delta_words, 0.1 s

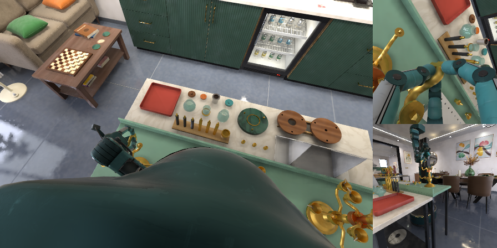R -236 640 264, 21 79 58, 94 -33 10, 8, tips 0 -8 153, 17 10 152, -8 5 153. Base. Camera 1719, 0 89 46, 100 0 0

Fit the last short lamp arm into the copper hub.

R left 18 up 5 near 14 cw 4 close 8t500503499i497498499m505497497 B500500500
